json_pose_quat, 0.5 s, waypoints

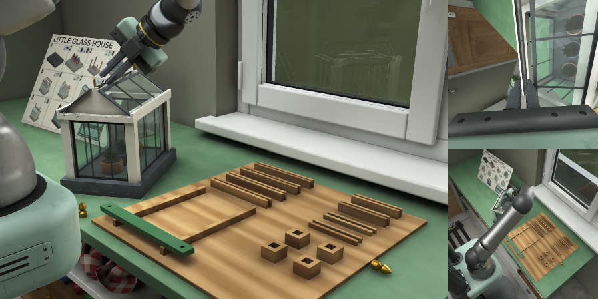R 439 347 1018, -42 62 -66, 37 -55 -75, 8. Camera -117 -582 1209, 66 68 -32, 72 -69 0
{"arm": {"position": [0.439, 0.347, 1.018], "rotation": [0.395, -0.871, -0.265, 0.121], "gripper": 0.008}}

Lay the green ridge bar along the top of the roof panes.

{"arm": {"position": [0.443, 0.315, 1.065], "rotation": [0.374, -0.873, -0.288, 0.125], "gripper": 0.011}}
